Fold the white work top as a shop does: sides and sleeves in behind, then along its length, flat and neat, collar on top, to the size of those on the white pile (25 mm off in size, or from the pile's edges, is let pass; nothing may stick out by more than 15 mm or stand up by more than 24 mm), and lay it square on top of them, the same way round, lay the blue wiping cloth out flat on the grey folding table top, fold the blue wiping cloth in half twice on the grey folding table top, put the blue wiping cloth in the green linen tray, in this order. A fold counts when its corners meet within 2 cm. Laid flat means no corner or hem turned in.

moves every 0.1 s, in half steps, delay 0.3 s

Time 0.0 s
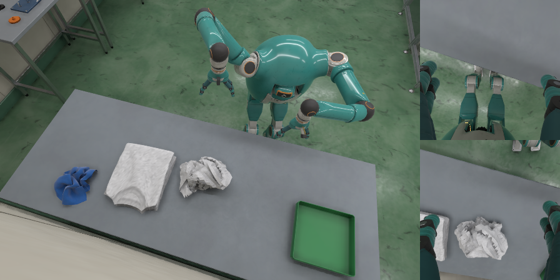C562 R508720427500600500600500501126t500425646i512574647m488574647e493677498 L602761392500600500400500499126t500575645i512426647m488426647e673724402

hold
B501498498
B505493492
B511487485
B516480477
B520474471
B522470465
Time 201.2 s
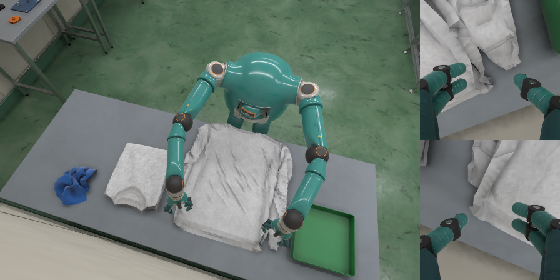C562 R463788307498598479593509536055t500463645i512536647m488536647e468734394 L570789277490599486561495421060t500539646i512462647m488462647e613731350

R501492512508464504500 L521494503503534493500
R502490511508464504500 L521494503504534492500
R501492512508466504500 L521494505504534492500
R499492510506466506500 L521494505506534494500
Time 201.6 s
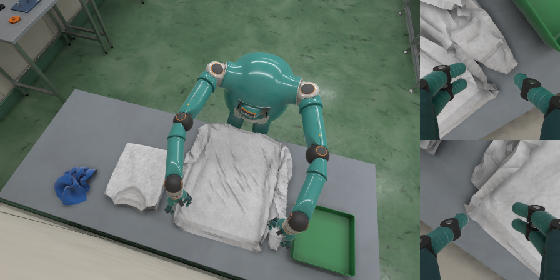C562 R463786310500599484579510560055t500463645i512536647m488536647e469732393 L575787278492599491538495408060t500539646i512462647m488462647e613730350

R501492512506464506500 L522494504504534495500
R501490512508464504500 L521492505503534493500
R502490511508466504500 L522492504503532493500
R503492508506470506500 L517494503504526495500
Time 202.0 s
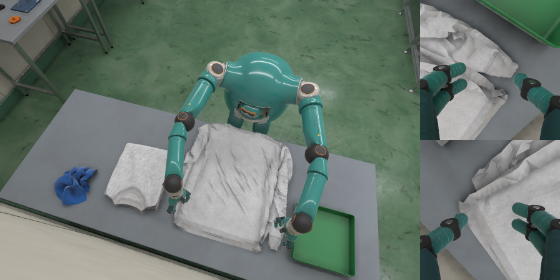C562 R463784312500599489560509579055t500463645i512536647m488536647e470731393 L580786279495600496513497401060t500539646i512462647m488462647e611729350

R500496507505478504500 L511498502502520496500
hold
R498500501500498500500 L503500501502504499500
hold
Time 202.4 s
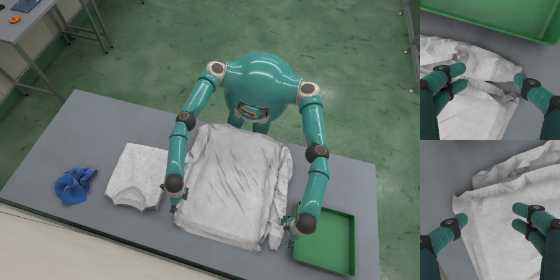C562 R463782314498600494538506592055t500463645i512536647m488536647e472729392 L584785280499600499490499401060t500539646i512462647m488462647e611728350

R500500500
hold
B500501499
B501505489
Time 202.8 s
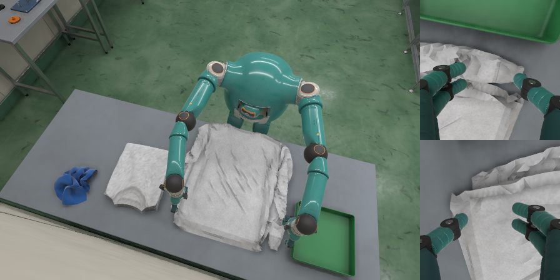C562 R463782315498600495534506594055t500463645i512536647m488536647e472729392 L584784280500600500485500401060t500539646i512462647m488462647e609728350

B503512472
B504519458
B505521455
B504516465
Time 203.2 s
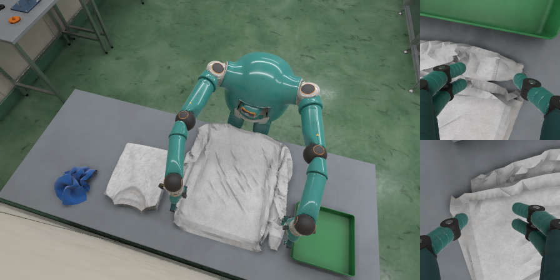C562 R461782317498600495536506593055t500463645i512536647m488536647e471729393 L581784279500600500483500402060t500539646i512462647m488462647e609728350

B502508482
hold
hold
hold
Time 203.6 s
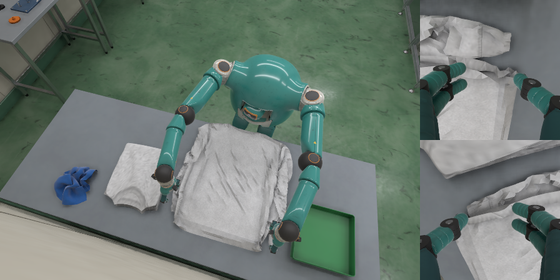C562 R452782326497600495546506588055t500463645i512536647m488536647e470729401 L567785275500600501471501404060t500539646i512462647m488462647e601728341

hold
hold
hold
L504506499
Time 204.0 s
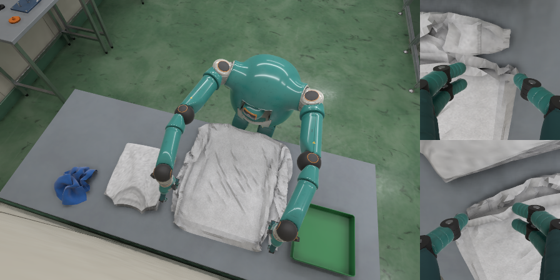C562 R451782326497600495547506588055t500463645i512536647m488536647e470729401 L566784275500600500471500404060t500539646i512462647m488462647e601728341

L512516497t500501500m500499500
L520526494
L523530492t500501500i500499500m500498500
L525532490t500501500
L523534492m500499500
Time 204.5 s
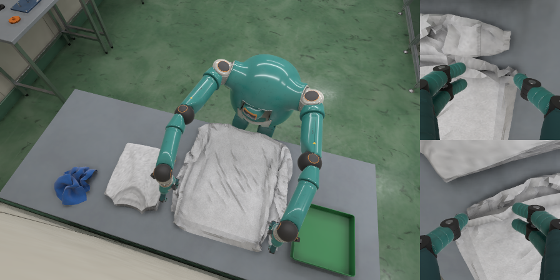C562 R451782326497600495547506588055t500463645i512536647m488536647e470729401 L568786275500600500471500404060t500539646i512462647m488462647e602729341

L520536491
L517538493
L513538494
L508538494
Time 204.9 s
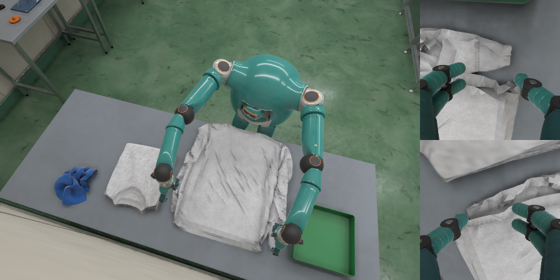C562 R451782326497600495547506588055t500463645i512536647m488536647e470729401 L573793273500600500471500404062t500540646i512461647m488461647e605733340

L505532497
L503522498
L501512497
hold
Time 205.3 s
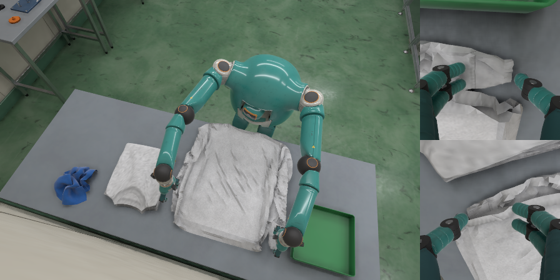C562 R451782326497600495547506588055t500463645i512536647m488536647e470729401 L576801272500600501471500404062t500540646i512461647m488461647e603737341

hold
hold
L500502500
Lt500494499i500505499m500505500
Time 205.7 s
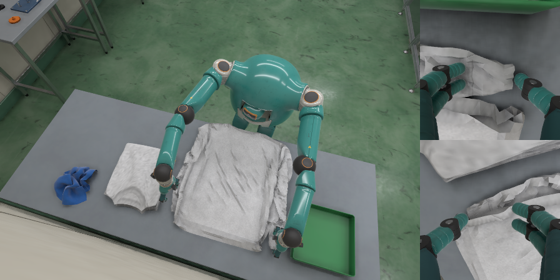C562 R451782326497600495547506588055t500463645i512536647m488536647e470729401 L576804271500600500471500404062t500540646i512461647m488461646e600739341

Lt500487498i500509499m500509499
L500502500t500483497i500513498m500513498
L501502502502500499500t500485497i500513498m500513498
Lt500488498i500512499m500512499
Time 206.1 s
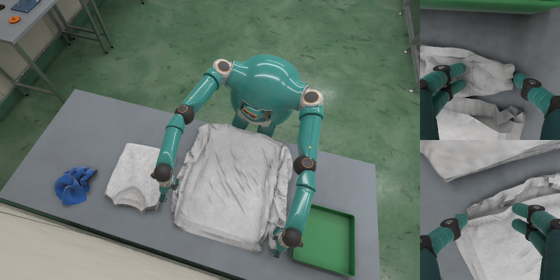C562 R451782326497600495547506588055t500463645i512536647m488536647e470729401 L576804271500600501471501404057t500537645i512464646m488463646e600739341

L498500501t500491498i500510499m500510499e483500504
L501500502t500492499i500509499m500509499
L499500503502500499500t500493499i500508499m500509499e494500502
L502500503t500494499i500507499m500508499
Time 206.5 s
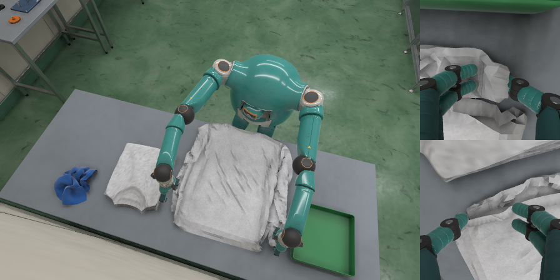C562 R451782326497600495547506588055t500463645i512536647m488536647e470729401 L576804272500600502471502404024t500519642i512478645m488477644e599739342

Lt500494499i500506499m500507499
L501498502t500495499i500505499m500506499
L501500504502500499500t500495499i500505499m500505499e498500501
Lt500495499i500505499m500505499
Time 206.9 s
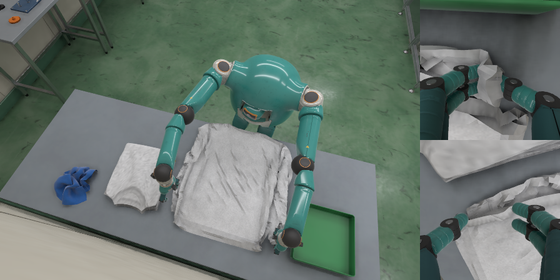C562 R451782326497600495547506588055t500463645i512536647m488536647e470729401 L576804272501600503471503404007t500511641i512487643m488486644e598739342

Lt500495499m500505499
Lt500494498i500505499m500506499
hold
Lt500493498i500505499m500506499
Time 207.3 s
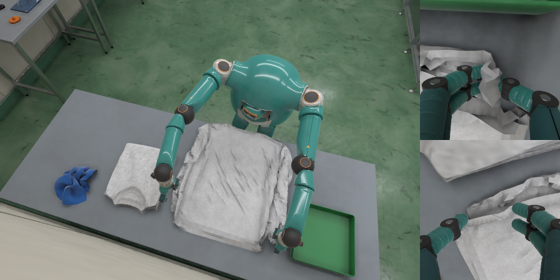C562 R451782326497600495547506588055t500463645i512536647m488536647e470729401 L577804273501600503471503404002t500509641i512491643m488489644e598739342

Li500505499m500507498
Lt500492497i500506498
L501494497m500508498e522496493
L502480499498500501500i500506498e553486486
L509462503497502502500t500492497m500508497
L516440506493502504500t500491497i500507498m500508497
L524440510495500503500t500491496
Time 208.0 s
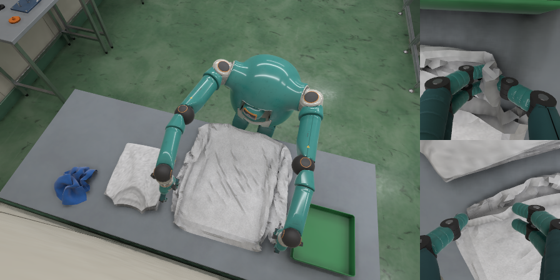C562 R451782326497600495547506588055t500463645i512536647m488536647e470729401 L576804273501600503471503404000t500508643i512492644m488490645e600739341

L527436511494496502500t500490496m500509497
L532440512494496502500i500507497
L538442513493496500500
L541442514493496500500i500508497m500510496
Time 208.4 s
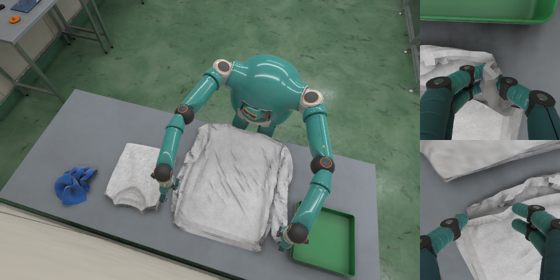C562 R451782326497600495547506588055t500463645i512536647m488536647e470729401 L580793274500600499471499404000t500508643i512492645m488490645e618732338

L538440513493496500500t500490495
L538442513493496500500
L538442513491496501500
L539442512491496501500
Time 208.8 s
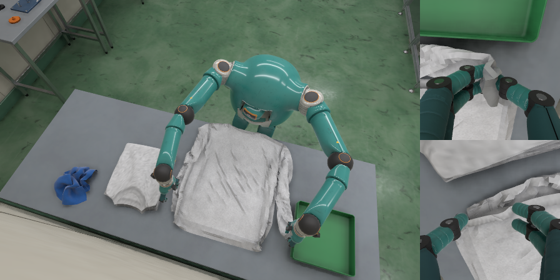C562 R451782326497600495547506588055t500463645i512536647m488536647e470729401 L587780277500600493474494404000t500508644i512493645m488490646e633724340

L539442512493496500500
L534450511494496499500
L527460508496498501500
L518476505497498499500
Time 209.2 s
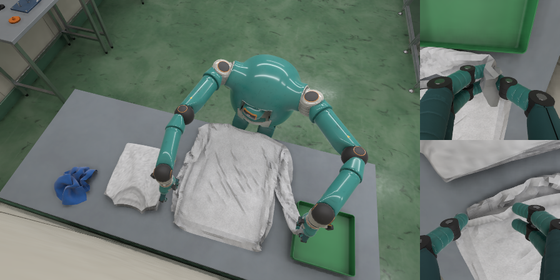C562 R451782326497600495547506588055t500463645i512536647m488536647e470729401 L596767279500599486477487404000t500508644i512493645m488490646e644718343

hold
L500498500
hold
hold
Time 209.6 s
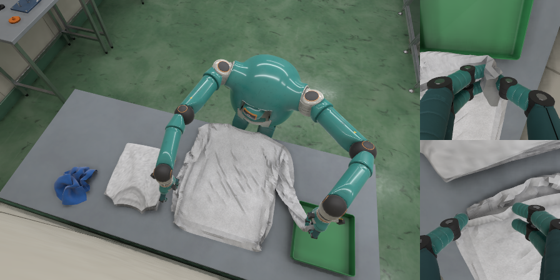C562 R451782326497600495547506588055t500463645i512536647m488536647e470729401 L602759281500598483479483404000t500508644i512493645m488490646e650714346

hold
B500498505
B500491519
B500483537
B500477550
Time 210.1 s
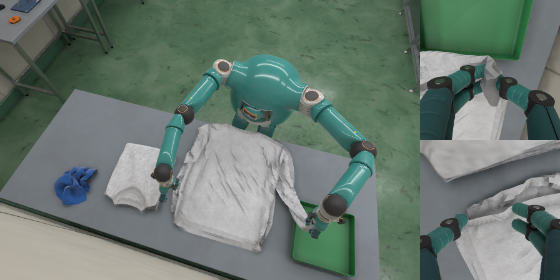C562 R451782326497600495547506588055t500463645i512536647m488536647e470729401 L602758281500599483479483404000t500508644i512493645m488490646e650714346

B501476553
B501479547
B500486531
hold
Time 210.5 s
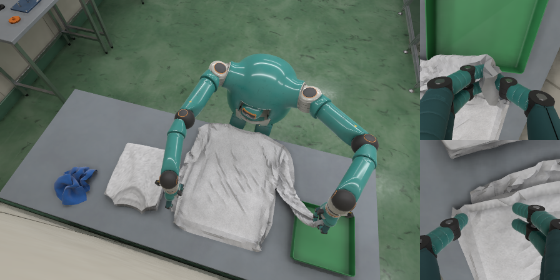C562 R459782317498600495538506592055t500463645i512536647m488536647e470729394 L613758287502599483488483402000t500508644i512493645m488490646e655714356

hold
hold
hold
hold
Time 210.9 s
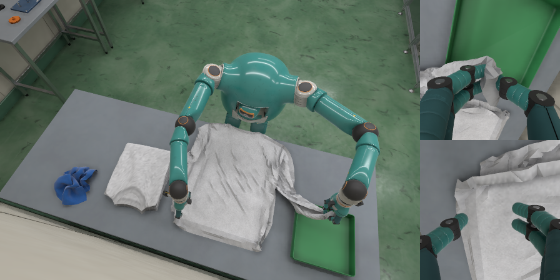C562 R467782309498600495529505596055t500463645i512536647m488536647e472729386 L624758294504598483498483401000t500508644i512493645m488490646e659714367

hold
hold
hold
R491508504
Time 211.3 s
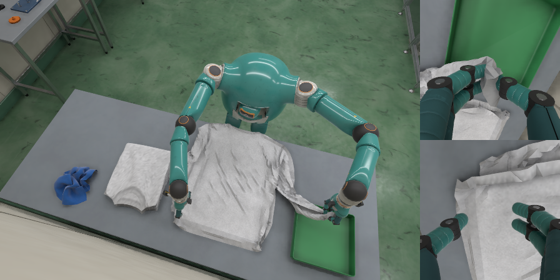C562 R467782309498600495529506596055t500463645i512536647m488536647e472729387 L624759294504599483498483401000t500508644i512493645m488490646e659714367

R480516509502502499500t500499500i500501500
R468528514504506499500
R462534516504506499500m500501500
R458538516504506499500
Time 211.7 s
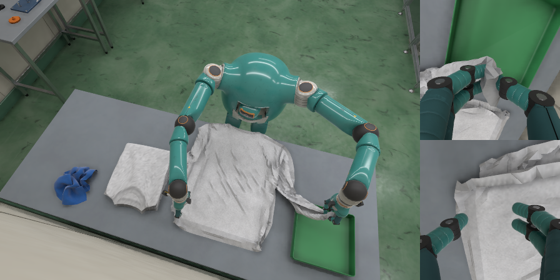C562 R466783310498600495529505595056t500463645i512536647m488536647e471730387 L624758294504599483498483401000t500508644i512493645m488490646e659714367

R458536516505506497500
R467530515503504498500
R476522511502504499500
R487510506
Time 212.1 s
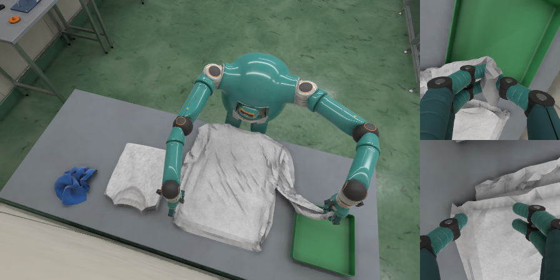C562 R458790313499600498534502594057t500463645i512536647m488536647e468733388 L624758294504599483498483401000t500508644i512493645m488490646e659714367

R497502502
R500500500
hold
hold
